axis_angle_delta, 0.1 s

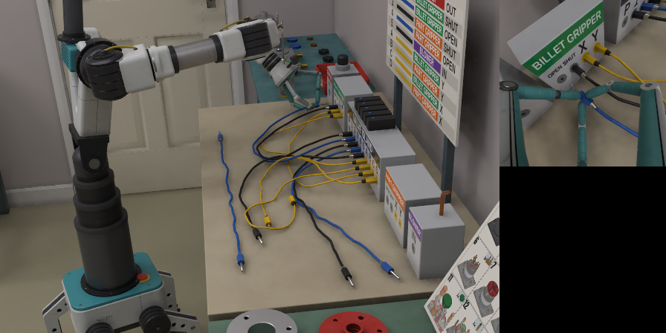R 732 -89 33, 49 -56 -67, -82 -5 -56, 12, tips 0 -11 166, 13 6 166, -11 5 166. Base. Camera -250 -1906 877, 33 83 -45, 91 -40 -6

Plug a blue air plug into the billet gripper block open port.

position: 0.6 -0.3 -0.3; rotation: -0.76 -0.63 0.17 0.2; gripper: 0.0; thumb: 0.0 0.5 -0.2; index: -1.7 -0.5 -1.0; middle: 1.6 -0.4 -1.0
base: 0.0 0.0 0.0
